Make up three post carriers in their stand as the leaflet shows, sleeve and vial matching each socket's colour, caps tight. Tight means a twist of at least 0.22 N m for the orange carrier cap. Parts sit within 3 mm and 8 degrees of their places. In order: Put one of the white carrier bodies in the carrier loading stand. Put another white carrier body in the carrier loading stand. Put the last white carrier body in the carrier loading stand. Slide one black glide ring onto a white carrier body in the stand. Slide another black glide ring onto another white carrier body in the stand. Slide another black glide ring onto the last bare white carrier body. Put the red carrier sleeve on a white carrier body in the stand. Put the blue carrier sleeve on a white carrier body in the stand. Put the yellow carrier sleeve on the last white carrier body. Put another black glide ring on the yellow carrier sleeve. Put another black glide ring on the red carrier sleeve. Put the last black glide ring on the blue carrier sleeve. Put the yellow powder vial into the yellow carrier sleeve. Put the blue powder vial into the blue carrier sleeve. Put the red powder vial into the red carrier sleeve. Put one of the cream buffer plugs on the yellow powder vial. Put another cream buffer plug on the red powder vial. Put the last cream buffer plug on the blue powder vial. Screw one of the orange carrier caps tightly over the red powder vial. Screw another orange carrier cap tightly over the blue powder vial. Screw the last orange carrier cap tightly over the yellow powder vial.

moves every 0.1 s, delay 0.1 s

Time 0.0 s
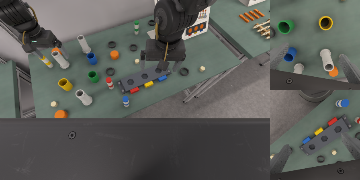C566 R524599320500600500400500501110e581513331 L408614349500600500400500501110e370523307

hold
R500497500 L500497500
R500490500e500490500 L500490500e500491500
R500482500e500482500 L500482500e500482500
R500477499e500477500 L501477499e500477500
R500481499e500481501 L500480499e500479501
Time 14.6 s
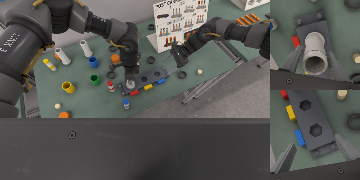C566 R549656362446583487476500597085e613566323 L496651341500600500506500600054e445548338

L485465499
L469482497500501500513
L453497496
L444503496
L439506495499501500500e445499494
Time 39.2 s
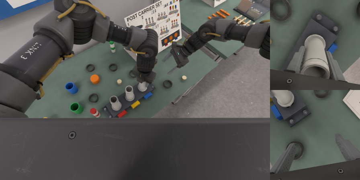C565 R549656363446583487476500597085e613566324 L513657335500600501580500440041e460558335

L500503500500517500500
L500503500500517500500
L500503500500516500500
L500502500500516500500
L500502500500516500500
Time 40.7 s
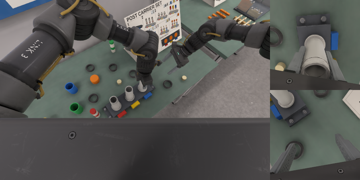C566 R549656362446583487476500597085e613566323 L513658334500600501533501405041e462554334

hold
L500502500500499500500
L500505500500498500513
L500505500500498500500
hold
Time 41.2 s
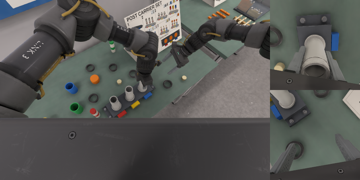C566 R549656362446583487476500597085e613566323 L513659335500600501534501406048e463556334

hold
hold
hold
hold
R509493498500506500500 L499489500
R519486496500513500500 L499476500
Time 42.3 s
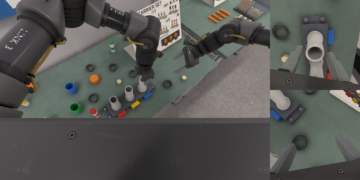C565 R562646360444583505508500600085e634562307 L512640337504600502536501407054e454541337

R529480495500520501500 L483492544505494486500
R530479494500521501500 L480503551506493485500
R531479494500521501500 L480508552507493484500
R532479493500520500500 L481511552508493484500e452519499
R532479493500520500500 L481512552508493485500
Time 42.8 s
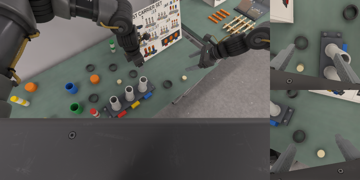C566 R578636356448582524542500591085e648557289 L505639359526595514546500411085e430546338

R532479493500520501500 L480512552509493485500
R532480494500520501500 L480512551509493485500
R532479494500520501500 L481511548509493486500
R532480493500520500500 L484510542508494488500
R533480493501520500500 L487508533507496491500
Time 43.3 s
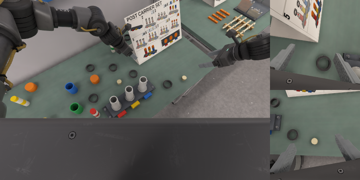C566 R594626353459582541571500570085e656552273 L496644384546584530556499417085e415558335

R533480492501520500500 L490506524505497494500
R533479492500520500500 L495503514503498496500
R533479492500520500500
R533480493500520500500
R533480492501520500500
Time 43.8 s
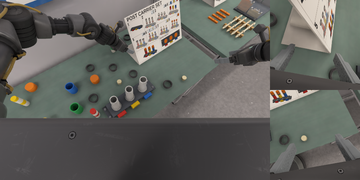C566 R610616349476581553591500542085e660548260 L492646393551578537559499419085e412562334

R533479492501520500500
R533479492501520500500
R533479492500521500500
R533480491500520500500
R534479491500520500500
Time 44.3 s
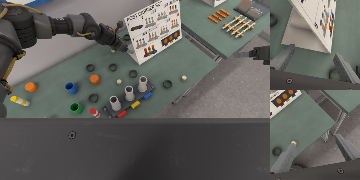C566 R627605345495581559600500507085e661546250 L492646393551578537559499420085e412562334

R532480491500520500500
R528482492500518500500
R523486494500514499500
R514492497500508499500
hold
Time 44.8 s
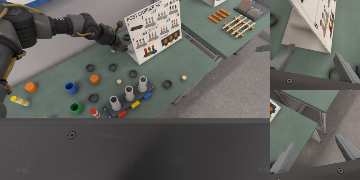C566 R641597341513580558598500479085e661545248 L492646392551578537559499420085e412562334

R501500500500501500500
hold
hold
B500500502
B502500508
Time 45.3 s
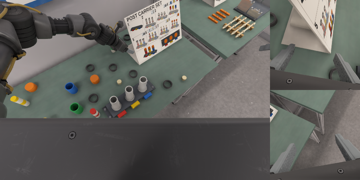C566 R642596341514580558597500477085e661545248 L492646392551578537559499420085e412562334

B503500518
B505500528
R497500502 L498501501 B507500537
B509500545
L498500501 B510500553
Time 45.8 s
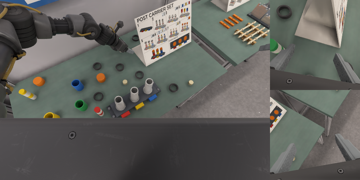C566 R641596341513580558597500477085e661545248 L492646392551578537559499420085e412562334

R499500501 L498500500 B511501559
R499499501 B512501567
B513501571
L499500500 B514501575
B514501580
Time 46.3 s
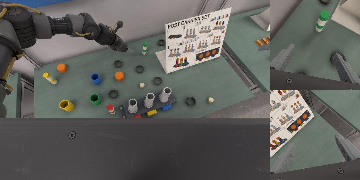C566 R641596341513580558597500477085e661545249 L492646392551578537559499420085e411562334

L499500500 B515501582
B515501583
B515501583
B514501581
B514501580
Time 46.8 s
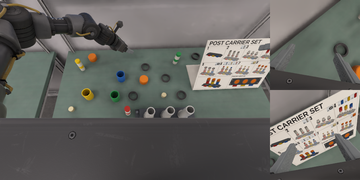C566 R641596341513580558597500477085e661545248 L492646392551578537559499420085e412562334

B514501577
B513501570
B512501567
B511501560
B509501552
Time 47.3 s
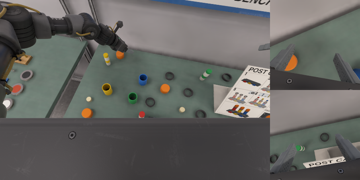C566 R641596341514580558597500477085e661545248 L492646392551578537559499420085e412562334

R500500498 L501499499 B508501544
B506501537
R501500498 B505501526
B503501517
R502500498 L502500500 B501501508
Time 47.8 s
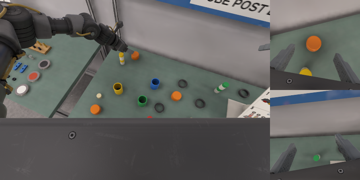C566 R642596341514580558597500477085e661545248 L492646392551578537559499420085e412562334

hold
hold
R500499499 L500499499
hold
hold
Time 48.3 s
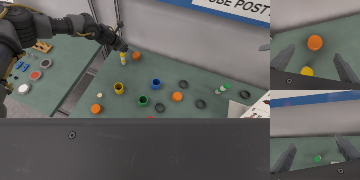C566 R642596341513580558597500477085e661545248 L492646392551578537559499420085e412562334

hold
hold
hold
L492497492 B500500500
L482495485
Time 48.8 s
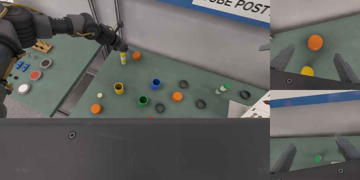C566 R642596341513580558597500477085e661545248 L491646392551578537559499420085e411562334

L471492476
L464490471
L460489466
L459489464
L459488464
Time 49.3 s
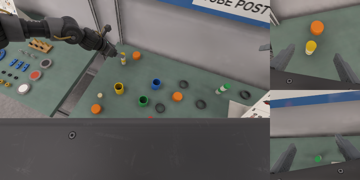C566 R642596341513580558597500477085e661545248 L475641377551578537560500420085e390557326

L458488465
L458489464e457486469
L458489464e459488466
L459488464e461489463
L458489464
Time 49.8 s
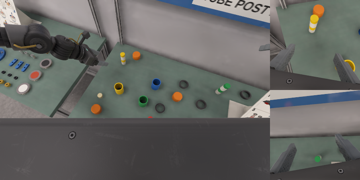C566 R642596341513580558597500477085e661545248 L454635360551578537560500420085e368551309

L458488465
L458489465
L459489465
L459490465
L462490467
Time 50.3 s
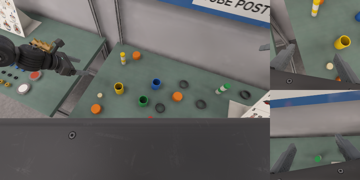C566 R642596341513580558597500477085e661545248 L433629342551578537560500420085e350549284

L467490471
L474492477
L481495484
L489498492
L496500498500500501500
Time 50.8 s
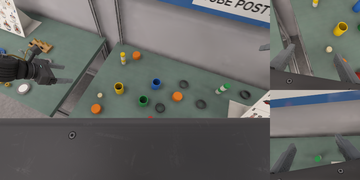C565 R642596341514580558597500477085e661545248 L420626332551578537559500420085e344548265

hold
L500500500500500500500
hold
hold
L500500500 B501500495
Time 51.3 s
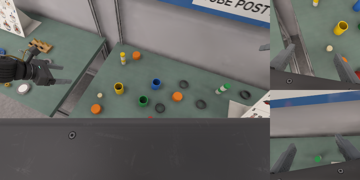C566 R642596341514580558597500477085e661545248 L420626332551578537559500420085e344548265

B506500481
R501500500 L501500501 B511500462
R502501501 L502500503 B516499446
R503502501 B517499441
L503500502 B516499446
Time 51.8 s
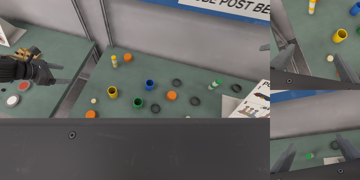C566 R642596340514580558597500477085e661545247 L421626332551578537559500420085e344548265

L501500499 B511499459
B506500478
R497498498 L497499496
hold
L498500499
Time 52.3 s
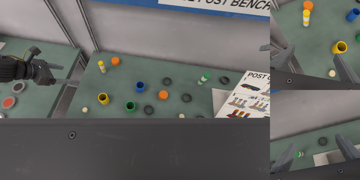C565 R642596341513580558597500477085e661545248 L420626332551578537559500420085e344548266

hold
hold
hold
hold
hold
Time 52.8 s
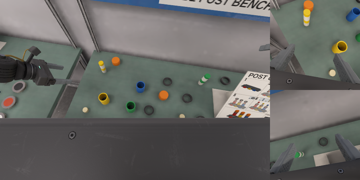C566 R642596341513580558597500477085e661545248 L420626332551578537559500420085e344548265

R499499500
hold
hold
B496500506
B489500519
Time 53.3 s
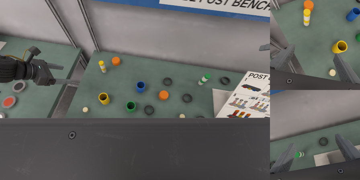C566 R642596341514580558597500477085e661545247 L420626332551578537559500420085e344548264

R499499498 B479499536
R498498497 L498499496 B471499552
R497497496 L497499495 B464498564
R498498497 L498499496 B460497571
L499499498 B457497575
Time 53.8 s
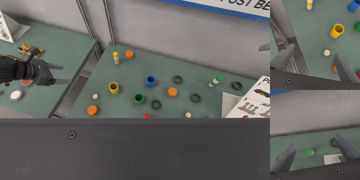C565 R642596341514580558597500477085e662545248 L420626332551578537559500420085e344548265

R501501501 B457497574
B461497568
B466497560
B471498548
L501501502 B480499531
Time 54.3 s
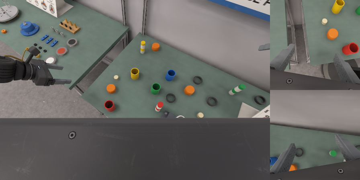C565 R641596342514580558597500477085e661545249 L420625332551578537559500420085e344548265

R502501501 L502501503 B490499515
R503502501 L503501503
hold
hold
hold
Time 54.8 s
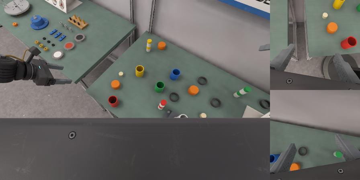C566 R642597341513580558597500477085e661545247 L420626331551578537559500420085e343548264

R499498497 L499499498
hold
hold
hold
hold
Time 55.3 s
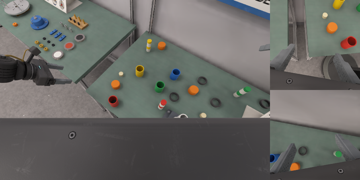C566 R642596341514580558597500477085e661545248 L420626332551578537559500420085e344548265

hold
B500500500
B506500500
B520500500
B534500501
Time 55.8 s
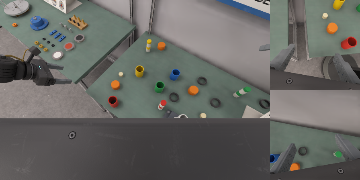C565 R642595341514580559597500477085e661545250 L420625333551578538559500420085e344548268

B540500503
B536500504
B523500503
hold
hold
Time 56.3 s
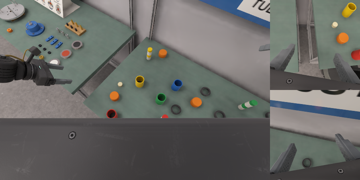C566 R642597340513581557597500477085e661544243 L420627330551578536559499420085e344548261

hold
hold
hold
hold
hold
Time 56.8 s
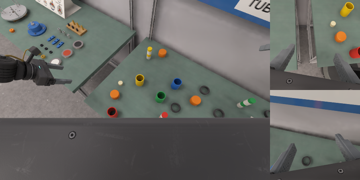C566 R642597340513580558597500477085e661545247 L420626331551578537559500420085e344548264

hold
hold
hold
hold
R508510498500506500500
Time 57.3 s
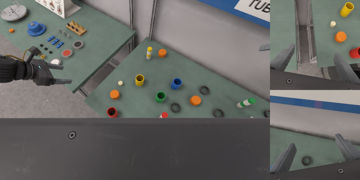C565 R642596341514580558597500477085e661545248 L420626332551578537559500420085e344548266

R516518491500512500500
R522524483500517500500
R525525479500519500500
R526527479501520500500
R525528481501520499500
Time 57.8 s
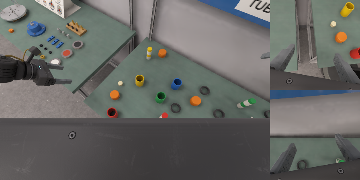C565 R652607334529580553587501451085e661545244 L420626332551578537559500420085e344548266

R525529482500520499500
R525528482500520499500
R525528481500520500500
R525528479500521500500
R525528479500520499500
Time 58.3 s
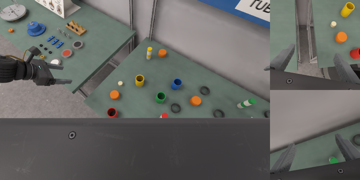C566 R665622324546580540565501424085e661546245 L420626332551578537559500420085e344548265

R525528480500520499500
R525529480500520499500
R524528480500520500500
R523527480500520499500
R524527479500520499500
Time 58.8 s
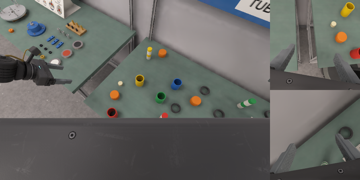C566 R677636314557579522536500407085e661549250 L420626332551578537559500420085e344548265

R524528479500520499500
R524528479500520500500
R523528480500520500500
R523528479500521499500
R522528480500520499500
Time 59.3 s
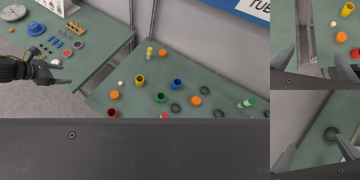C566 R689650303562578501501500400085e660555257 L420626332551578537559500420085e344548265

R521527480500520499500
R521528479500520500500e494513521
R520527481500519500500e493515521
R516525485500517500500
R510521489499513500500
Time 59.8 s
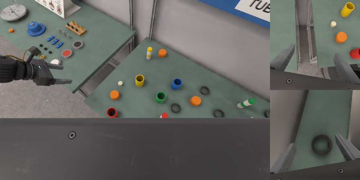C566 R699664294559578480468500405085e657562267 L420626332551578537559500420085e344548265

R505512494500507500500
R502504498500503499500
R500500499
R499500500500500500500
hold
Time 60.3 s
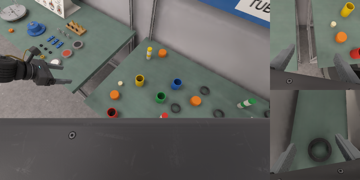C566 R700667292558578476462500408085e655565270 L420626332551578537559500420085e344548265

R500500500
R498501500
R494502499
R493507499
R495514499
R499519500
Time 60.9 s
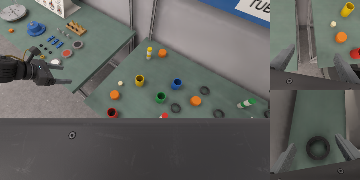C566 R698669292558578476462500408085e655567271 L420626332551578537559500420085e344548265

R500517500
R500512500500500500460
R500506499499500500460
R500502500500500500460
R500500501500500500460
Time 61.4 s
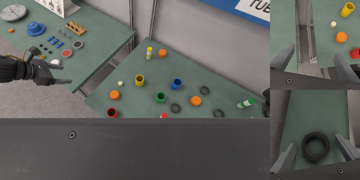C566 R698675292558578476462499408075e653571273 L420626332551578537559500420085e344548265

R500500500500500500460
R500500500500500500490
R500500500500500500490
R500500500500500500490
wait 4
R499487501500496500500
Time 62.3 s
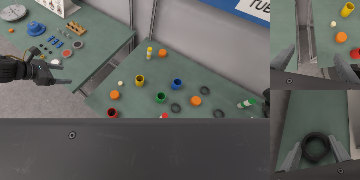C566 R698675292558578476462500408058e653571273 L420626332551578537559500420085e344548265

R497474503500491500500
R492464507500485500500
R486463512500482500500
R479465517500480500500
R474470521500479500500
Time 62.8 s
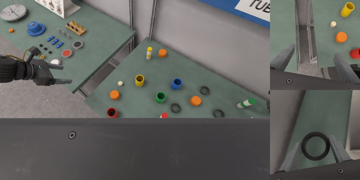C565 R694661296562578489482500402058e658559262 L420626332551578537559500420085e344548265

R469475524500479500500
R466479526500479500500
R464482527500479501500
R463485527500479501500
R461487526500479500500
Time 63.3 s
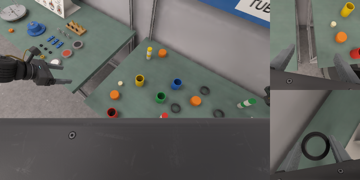C566 R678650308561578511519500402058e660555258 L420626332551578537559500420085e344548265

R460489526500479500500
R459490525500479500500
R459491524500479500500
R458492523501479500500
R458492522501479501500
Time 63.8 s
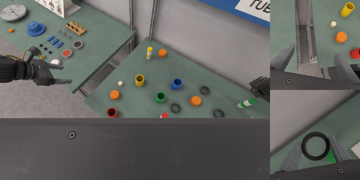C566 R658644320554578533552499415058e659555261 L420626332551578537559500420085e344548265

R457492521500479501500e499499507
R457491519500479500500e498498509
R456491518500479500500
R456492516500479500500
R455491515500479501500
